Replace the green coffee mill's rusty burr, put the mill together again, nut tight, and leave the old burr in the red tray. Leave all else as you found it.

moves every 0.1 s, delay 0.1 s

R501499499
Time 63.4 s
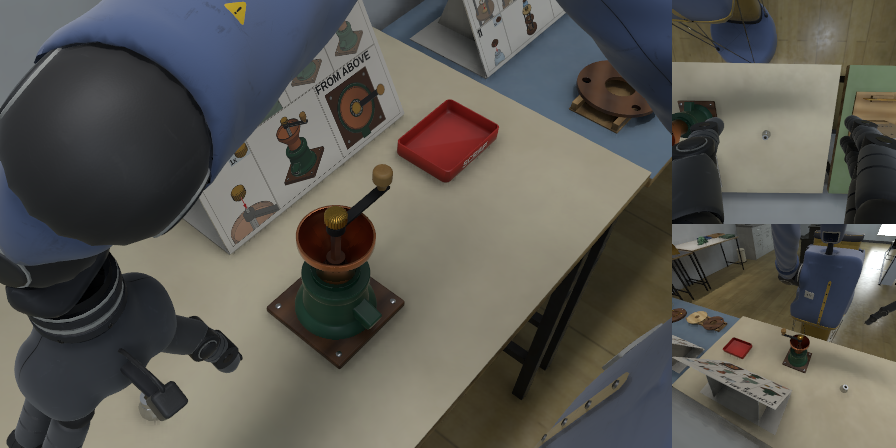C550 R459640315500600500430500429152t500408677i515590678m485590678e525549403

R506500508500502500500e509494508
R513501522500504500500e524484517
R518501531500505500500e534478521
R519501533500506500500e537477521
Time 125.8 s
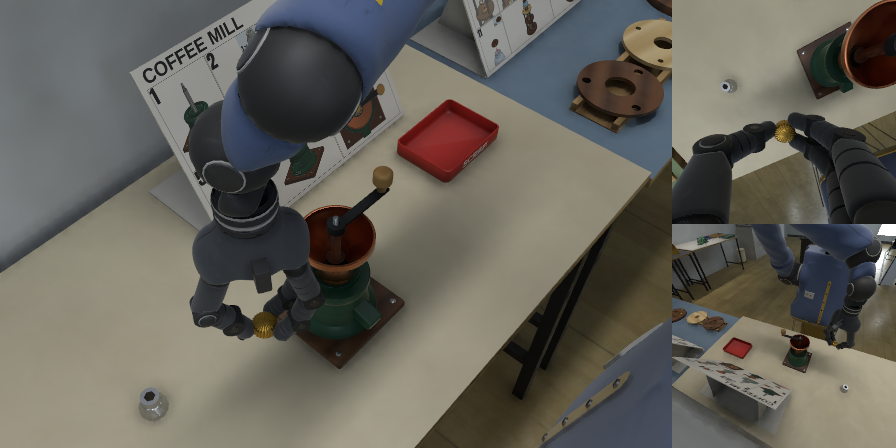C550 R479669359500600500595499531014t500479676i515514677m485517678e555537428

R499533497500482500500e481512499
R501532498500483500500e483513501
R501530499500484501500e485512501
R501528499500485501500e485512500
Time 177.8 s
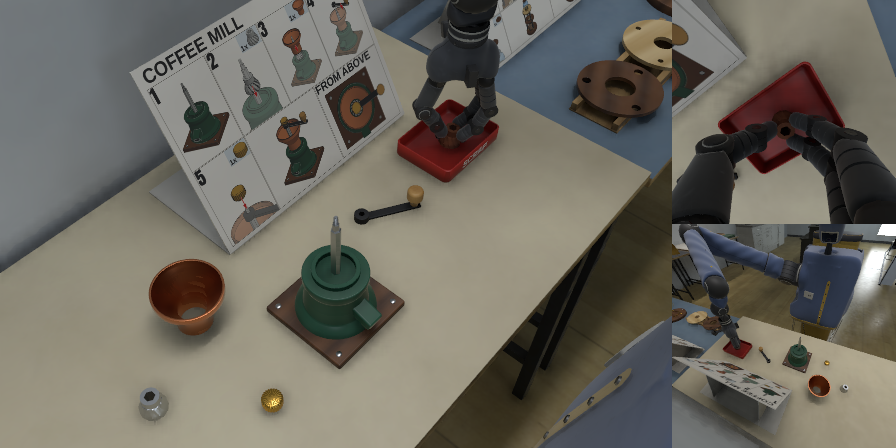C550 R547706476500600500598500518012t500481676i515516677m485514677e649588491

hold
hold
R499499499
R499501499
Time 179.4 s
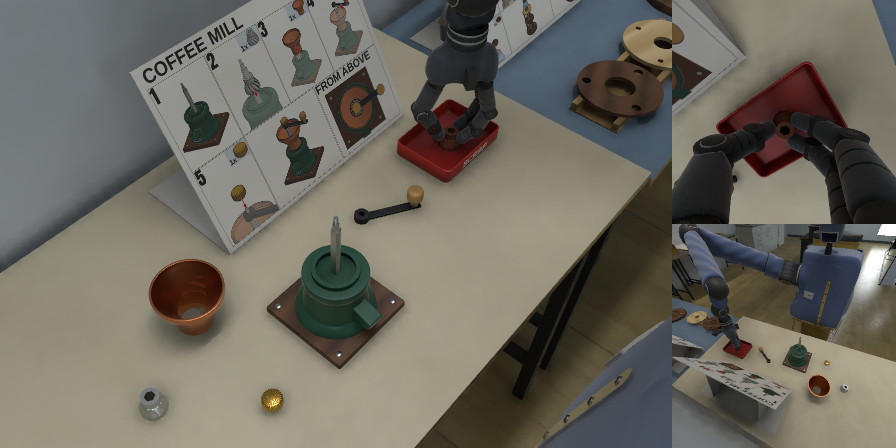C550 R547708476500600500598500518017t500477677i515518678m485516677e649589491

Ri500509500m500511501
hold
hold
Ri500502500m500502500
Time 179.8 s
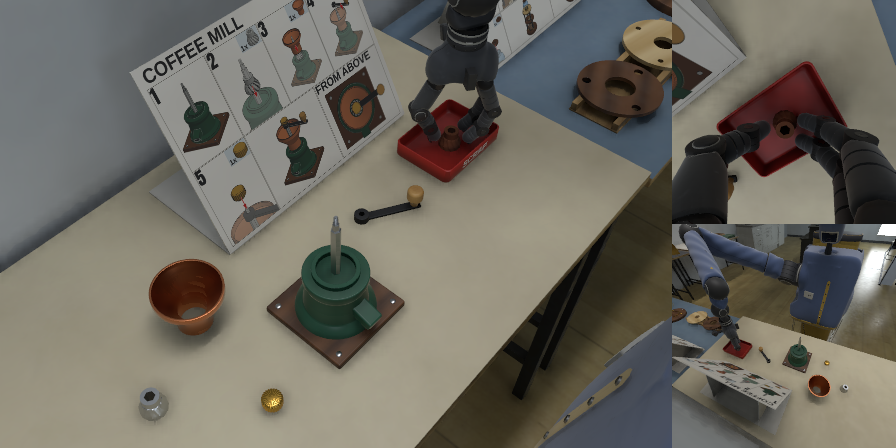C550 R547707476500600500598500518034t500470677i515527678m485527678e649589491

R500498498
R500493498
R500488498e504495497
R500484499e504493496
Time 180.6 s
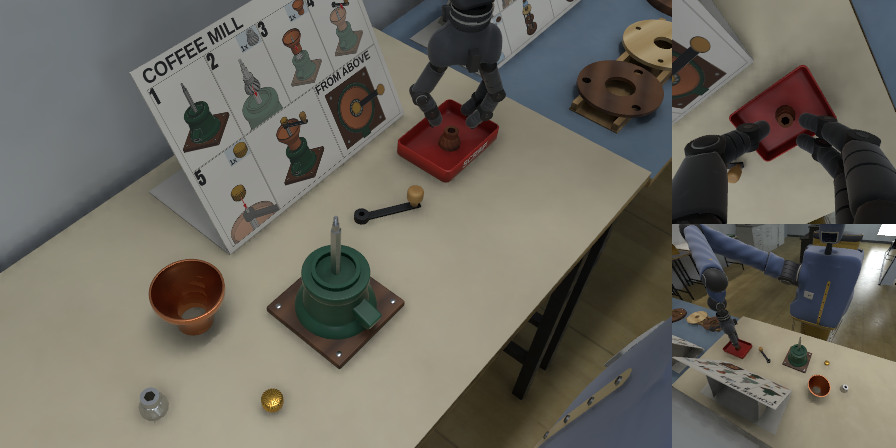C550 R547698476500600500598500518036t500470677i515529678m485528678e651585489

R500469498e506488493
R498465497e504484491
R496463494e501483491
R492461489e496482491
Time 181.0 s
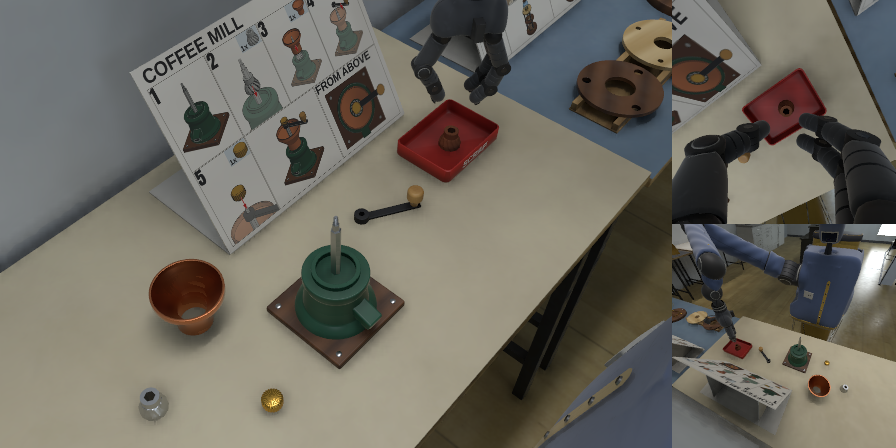C550 R546684476499600500598501518036t500470677i515529678m485528678e653579486

R487461483e490471486
R480464477e483463481
R475467471500501500500e477467483
R471475467499502500500e473477489
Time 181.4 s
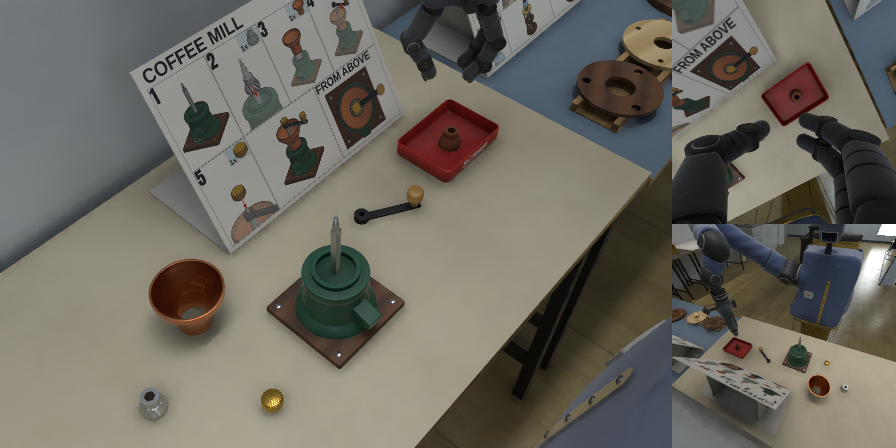C550 R540668468500600501598500518036t500470677i515529678m485528678e648565479

R469483465499502500500e469483492
R469489463e467486493
R468490460500501500500e465487493
R468490461500502501500e465489493
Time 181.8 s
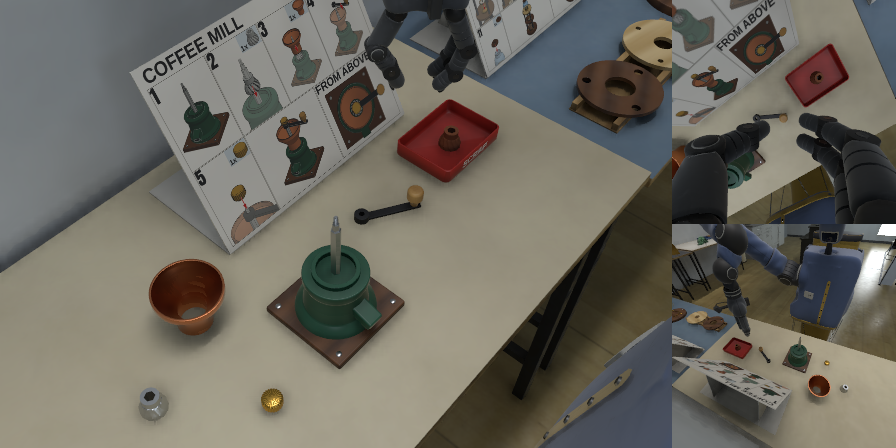C550 R528661455500600500599500516036t500470677i515529678m485528678e634555474

R468490463499502501500e466490492
R467491463e464491492
R467492462499501500500e464493492
R468494461499502501500e463494490
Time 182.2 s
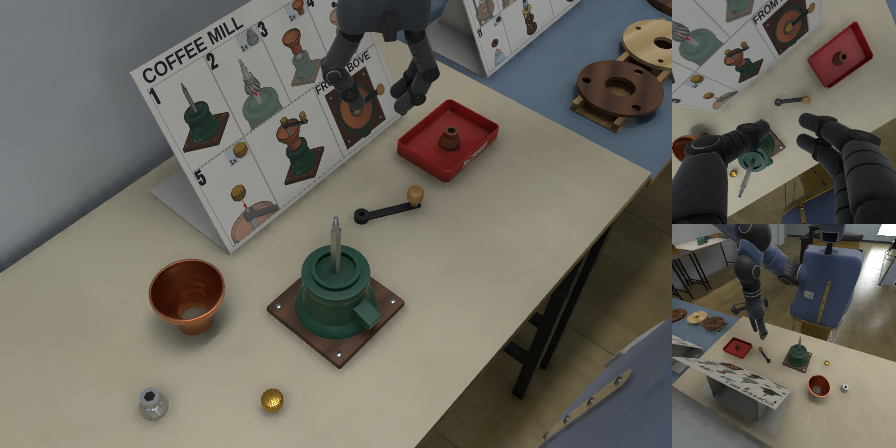C550 R511657436500600501599500513036t500470677i515529678m485528678e617548469

R469497461e464495490
R469499461500501501500e462496489
R468500461500502501500e460498488
R467500462499502500500e460500487
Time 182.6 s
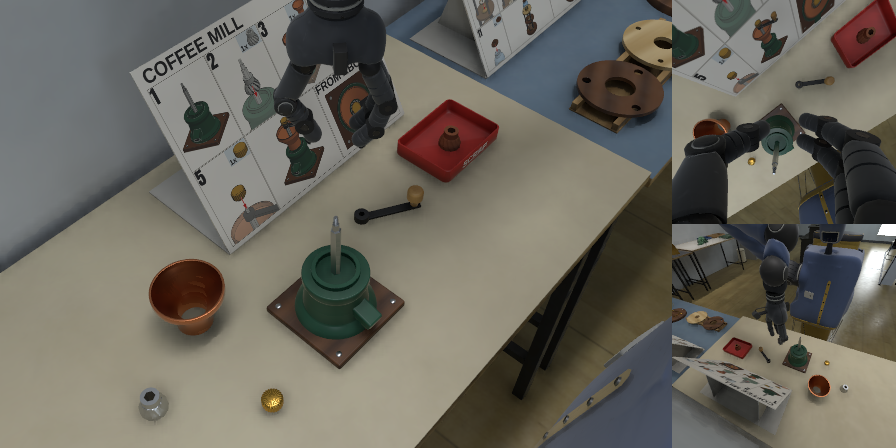C550 R499656422500600501599500511036t500470677i515529678m485528678e599545462

R467500463e461500486
R467500462499501501500e462500485
R469500462500502501500e463501484
R469501461500502501500e462502481
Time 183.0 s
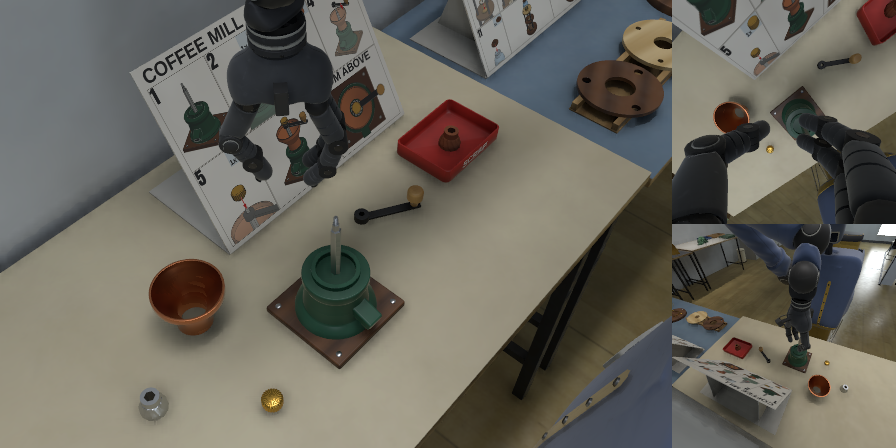C550 R485657405501600500600499509036t500470677i515529678m485528678e581543454

R468500461e462502480
R468500462500501501500e463503479
R467500463500502501500e464504477
R467501463e464505476
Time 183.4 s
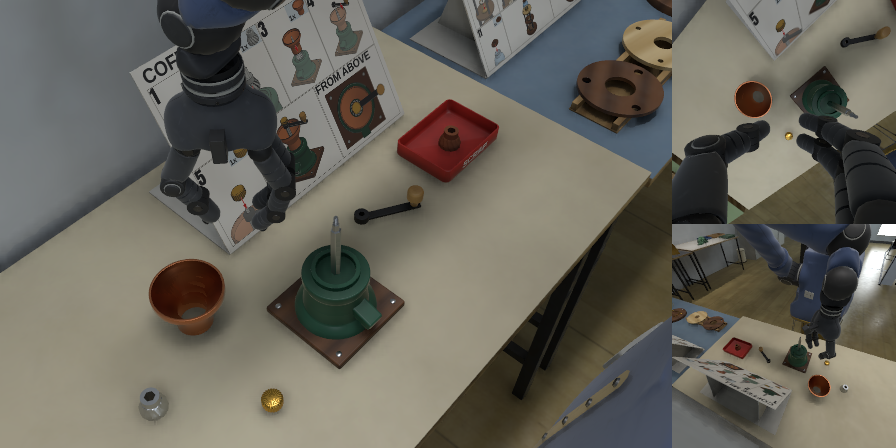C550 R470657389500600501600500506036t500470677i515529678m485528678e563543444

R469501463499501500500e466505476
R469503462499501501500e466506474
R468507463500502501500
R469514464
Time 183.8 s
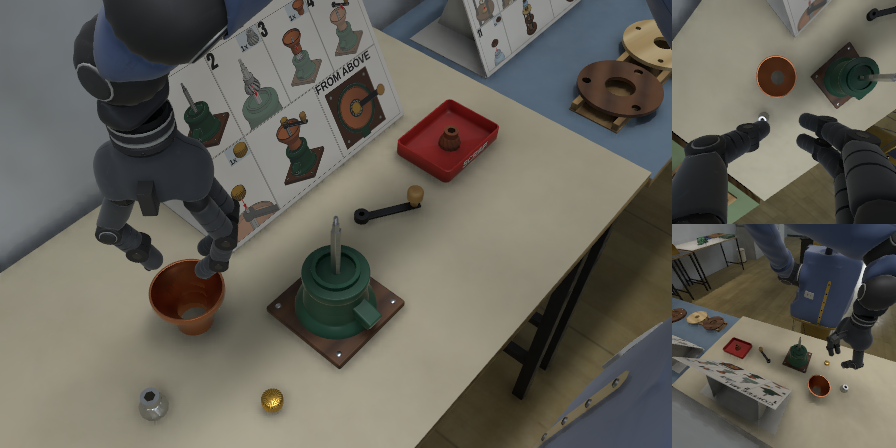C550 R454659371500600500600500504036t500470677i515529678m485528678e547545431

R472523466500501501500
R478531473500502501500e465528491
R485537481
R492540489
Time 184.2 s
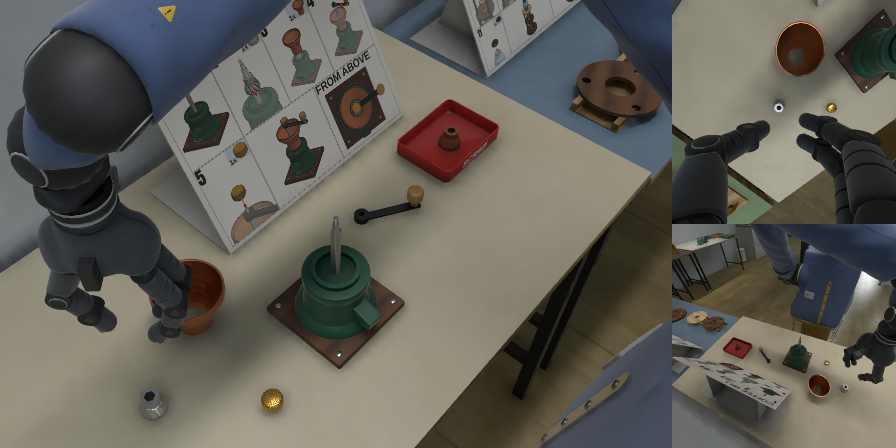C550 R444668359501600500600499501036t500470677i515529678m485528678e531553421

R496541493
R499539497
R500535500
R500531500
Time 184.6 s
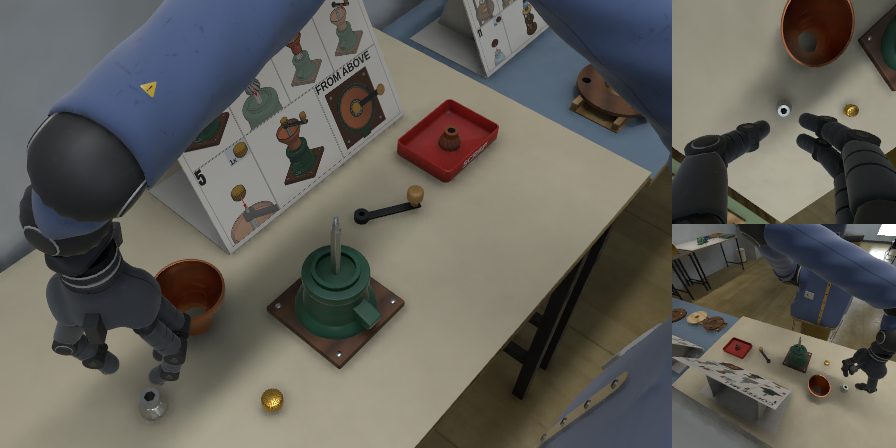C550 R441686355501600500600499501036t500470677i515529678m485528678e522564422

R500528500
R501525500e492514503
R501523499
R500519499
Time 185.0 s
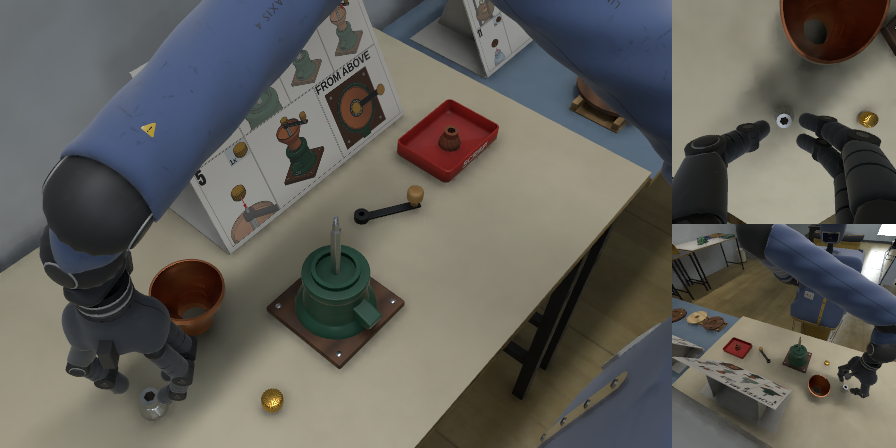C550 R441701356500600500600500501036t500470677i515529678m485528678e517571424

R500516500
R500512500
R501508500
R501504499
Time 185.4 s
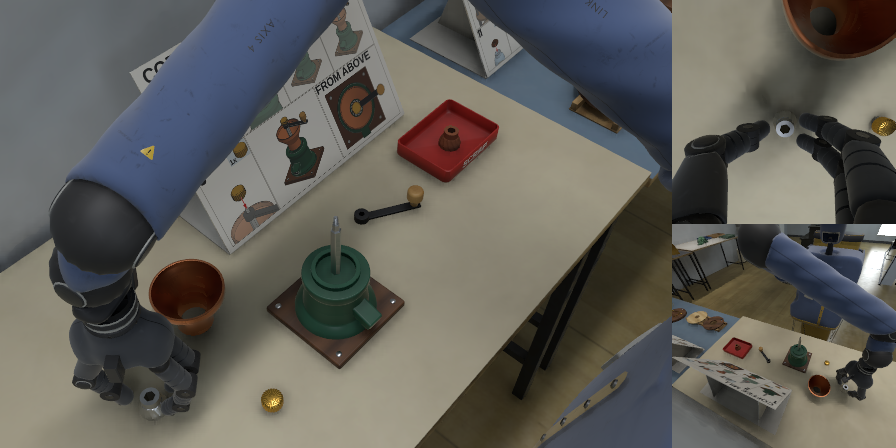C550 R441708356500600500600500501036t500470677i515529678m485528678e514576424

hold
hold
hold
hold
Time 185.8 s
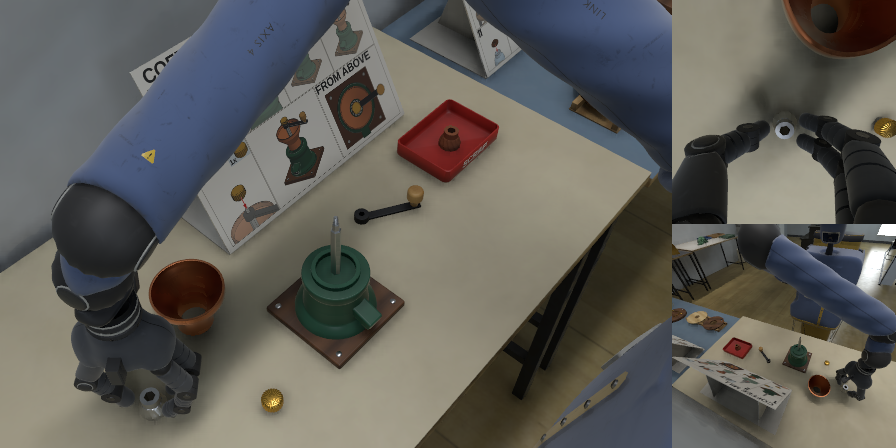C550 R441708356500600500600500501036t500470677i515529678m485528678e514577424

R501499500
hold
R501499500
hold
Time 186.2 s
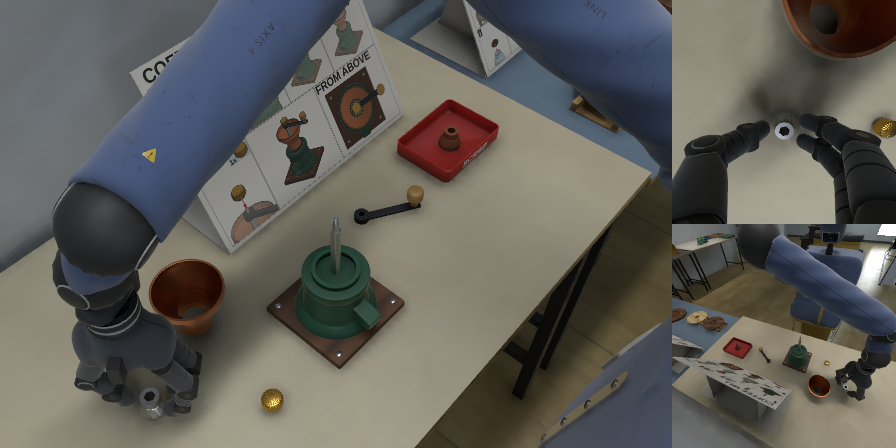C550 R441708356500600500600500501036t500470677i515529678m485528678e514576424

hold
R500500499t500504500i500497500m500496500
Ri500496500
Rt500504500
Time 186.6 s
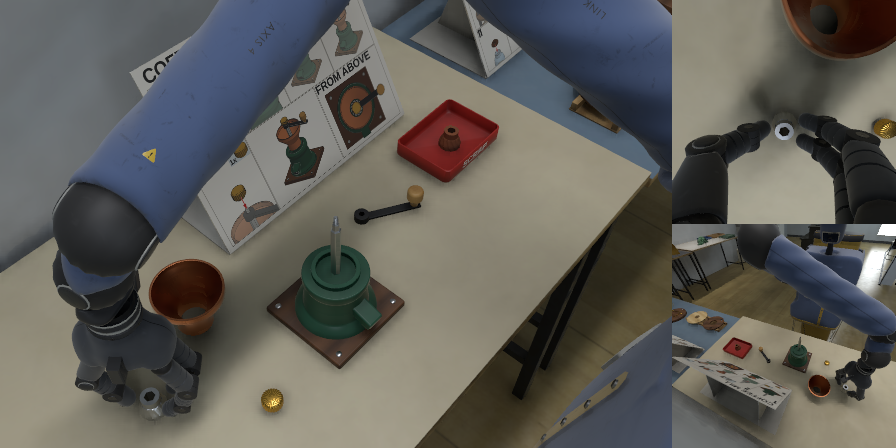C550 R441709356500600500600500501033t500472677i515527678m485527678e514577425

Rt500504499i500497500m500497500
Rt500501500m500499500
hold
hold
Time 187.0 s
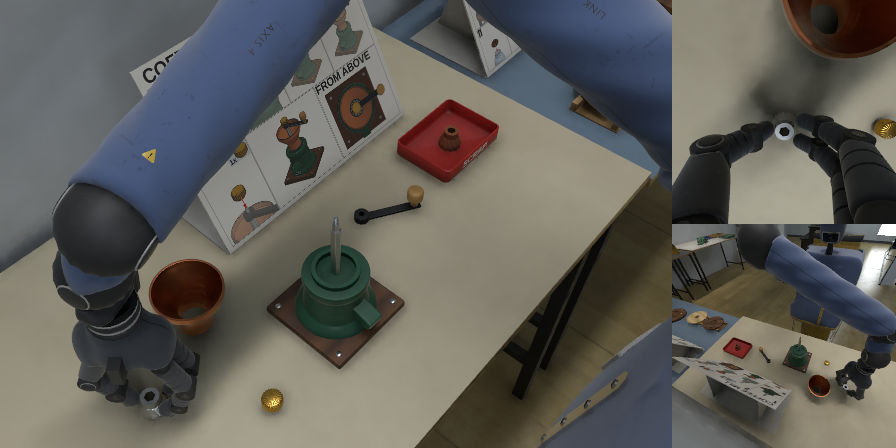C550 R441709356500600500600500501026t500475676i515524678m485524678e514577425

Rt500504500i500496500m500496500
hold
Rt500505500i500496500m500496500
Rt500499500i500496500m500496500
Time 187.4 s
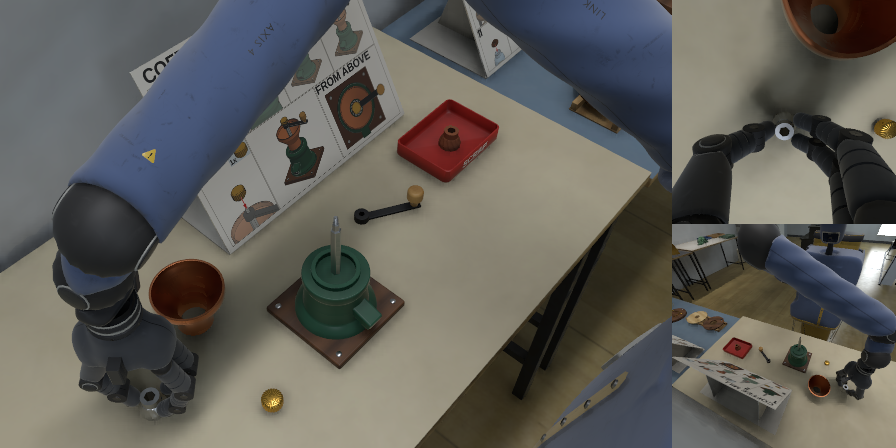C550 R441709356500600500600500501020t500478676i515521678m485521678e514577425

Rt500499500i500496500m500496500
Ri500496500m500496500
Ri500496500m500495500
Ri500496500m500501500
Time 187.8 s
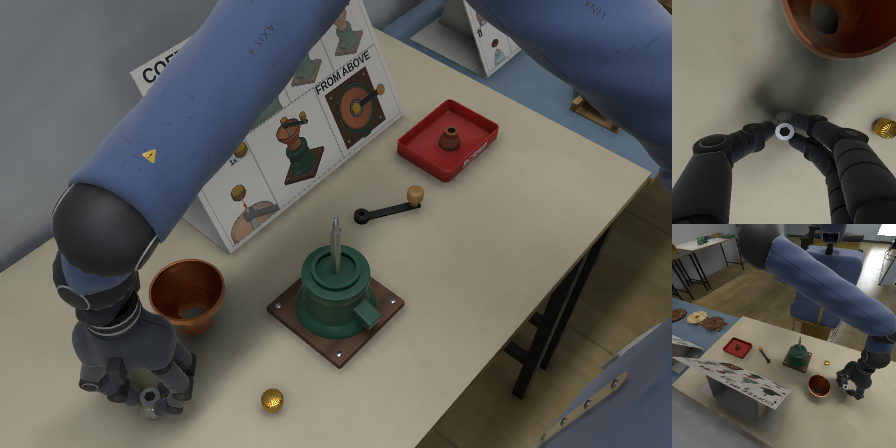C550 R441709356500600500600500501017t500477677i515517678m485517678e514577425

Ri500501500m500499500
Rt500504499i500499499m500498499
Rt500507498i500497498m500495498
Rt500504499i500498499m500497499
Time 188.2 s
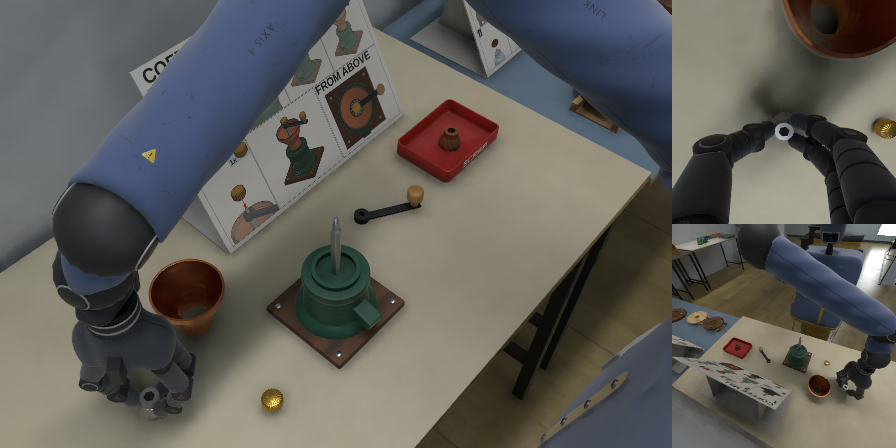C550 R441709356500600500600500501015t500478676i515516678m485516678e514577425

Rt500504499i500497500m500496499
Rt500504498i500497499
Rt500505498i500496499m500495499
Rt500506498m500495498
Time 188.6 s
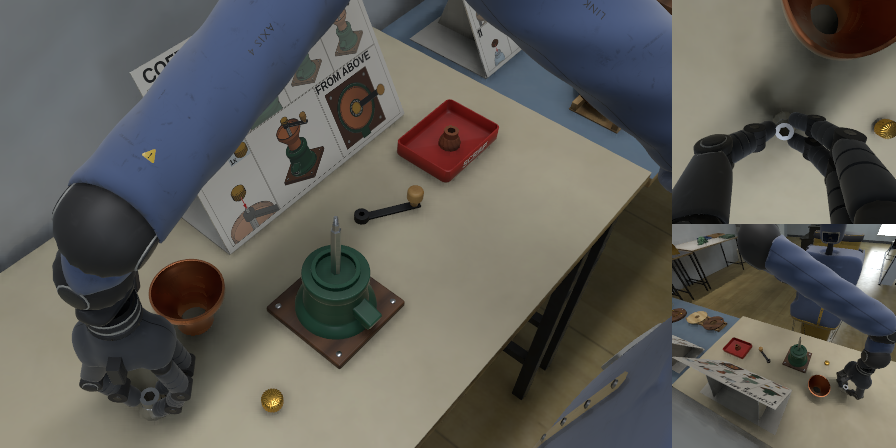C550 R441709356500600500600500501014t500479676i515515678m485516678e514577425

Ri500496499
R501497499m500495498
R501493499
R501489499t500506498i500496498m500494498
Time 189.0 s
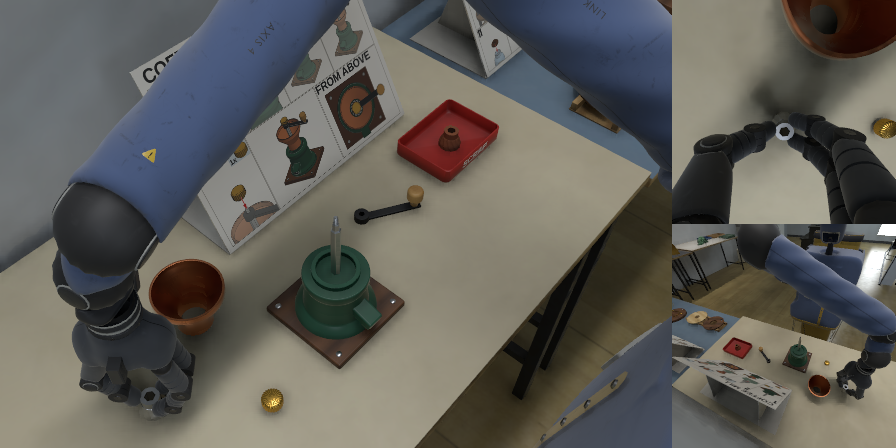C550 R441708356500600500600500501014t500479676i515515678m485515678e514577424

R501487499t500507498
R501485499i500495498
R500483500
R500480499t500508497m500493497
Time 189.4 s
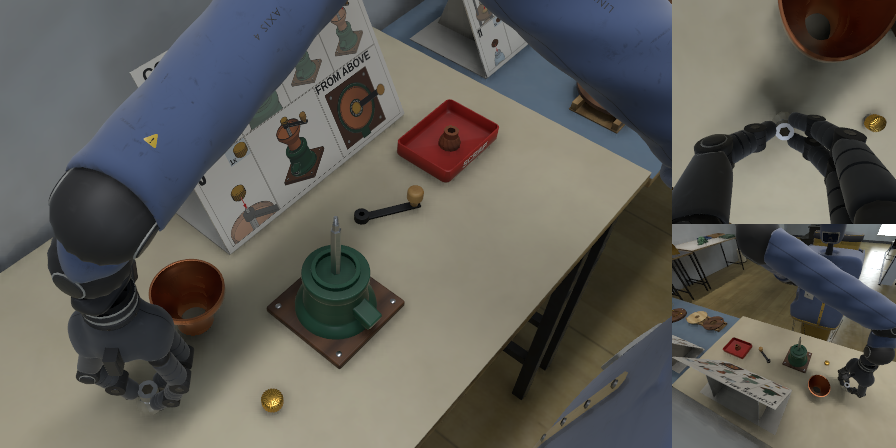C550 R441703356500600500600500501013t500479676i515515677m485516678e516574424

R501479497
R501477498
R500474499e508485497
R500472499e509484496
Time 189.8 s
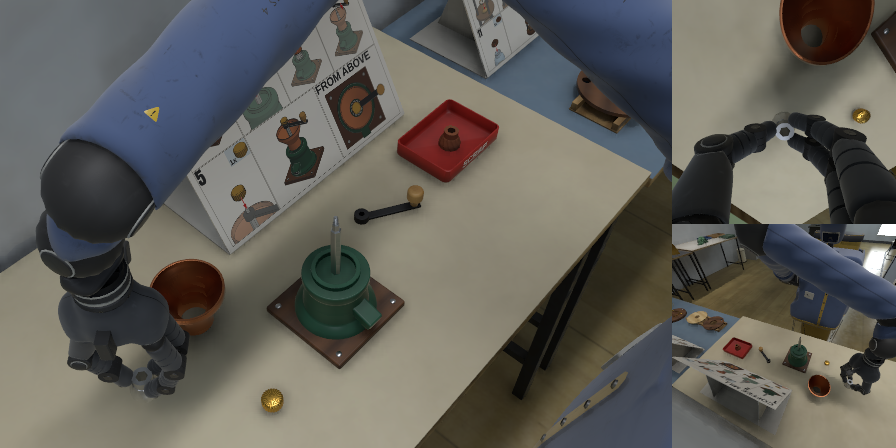C550 R441695356500600500600500501013t500480676i515515677m485516678e519569424

R501471499e510485496
R502468499e511484496
R501465499500499500500e511483496
R502464501e513482496
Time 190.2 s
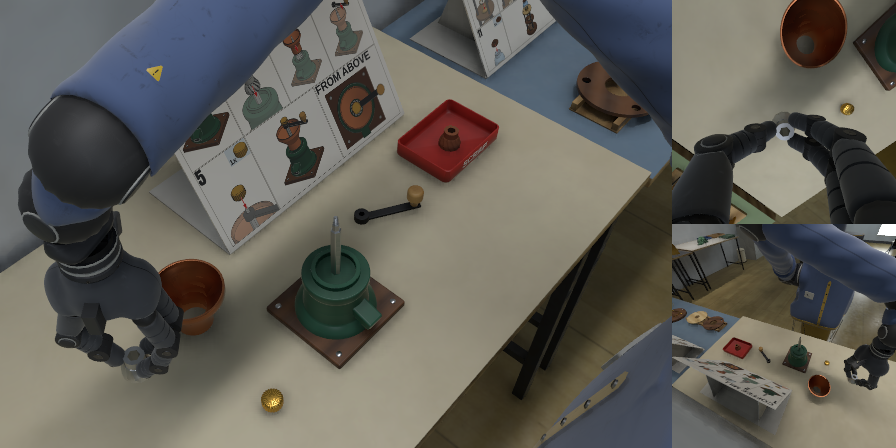C550 R441680356500600500600500501013t500480676i515515677m485516678e524561422

R505463502
R510463504500499500500
R515461509
R522464514
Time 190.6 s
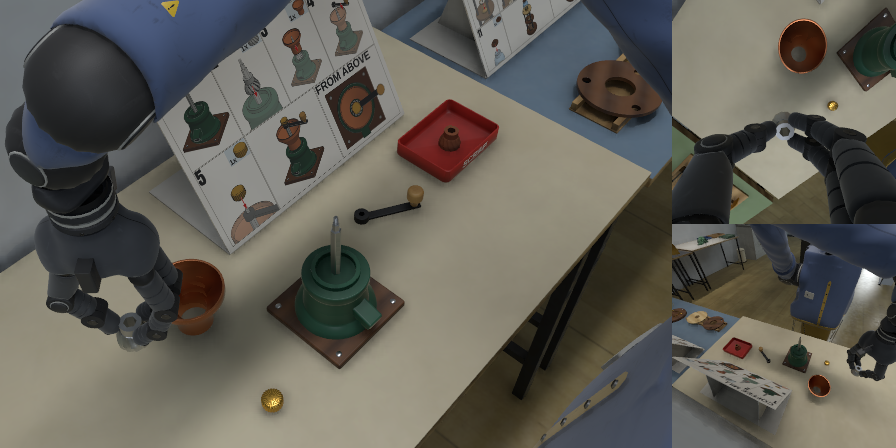C550 R444664358499600500600501503013t500480676i515515677m485516678e531553421

R528470517500499499500
R531477520
R534483522e533488521
R535489522
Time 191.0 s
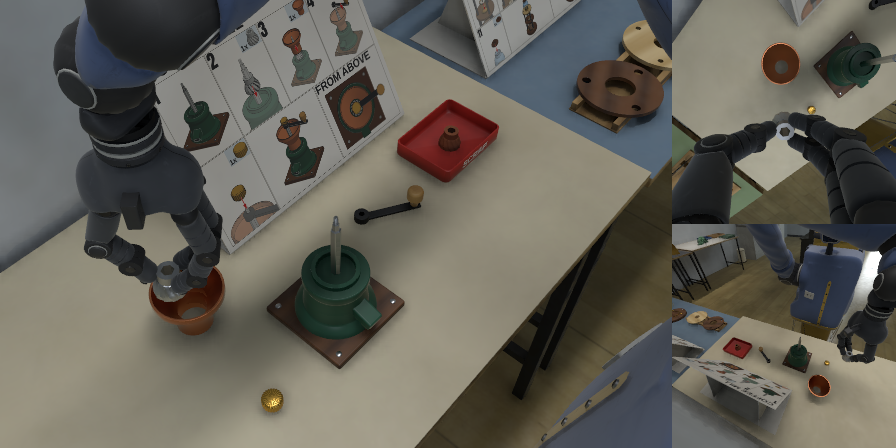C550 R457653366499600500600501504013t500480676i515515677m485516678e544545429

R534493520500499499500
R533496520
R533498520501499499500
R532499519e528498520
